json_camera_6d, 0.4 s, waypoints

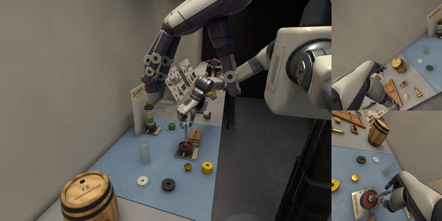R 103 75 865, 4 90 44, -92 20 -32, 16, tips 15 25 125, 15 68 125, 6 43 73, -10 40 66, -21 39 59. L 42 -39 262, 4 91 42, 94 11 -32, 96, tips 15 12 123, 21 -106 124, 4 -106 125, -13 -107 122, -28 -104 102. Base. Camera 608, -4 -91 -42
{"right": {"position": [0.103, 0.075, 0.865], "rotation": [0.379, 0.390, -0.839, -0.924, 0.202, -0.324], "gripper": 0.016, "thumb": [0.015, 0.025, 0.125], "index": [0.015, 0.068, 0.125], "middle": [0.006, 0.043, 0.073], "ring": [-0.010, 0.040, 0.066], "little": [-0.021, 0.039, 0.059]}, "left": {"position": [0.042, -0.039, 0.262], "rotation": [0.340, -0.406, 0.848, 0.940, 0.113, -0.323], "gripper": 0.096, "thumb": [0.015, 0.012, 0.123], "index": [0.021, -0.106, 0.124], "middle": [0.004, -0.106, 0.125], "ring": [-0.013, -0.107, 0.122], "little": [-0.028, -0.104, 0.102]}, "base": [0.000, 0.000, 0.000]}

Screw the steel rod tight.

{"right": {"position": [0.103, 0.075, 0.865], "rotation": [0.913, 0.146, -0.382, -0.407, 0.407, -0.817], "gripper": 0.016, "thumb": [0.015, 0.025, 0.125], "index": [0.015, 0.068, 0.125], "middle": [0.006, 0.043, 0.074], "ring": [-0.010, 0.040, 0.066], "little": [-0.021, 0.039, 0.060]}, "left": {"position": [0.042, -0.039, 0.262], "rotation": [0.340, -0.406, 0.848, 0.940, 0.112, -0.322], "gripper": 0.096, "thumb": [0.015, 0.012, 0.123], "index": [0.021, -0.106, 0.124], "middle": [0.004, -0.106, 0.125], "ring": [-0.013, -0.107, 0.122], "little": [-0.028, -0.104, 0.102]}, "base": [0.000, 0.000, 0.000]}
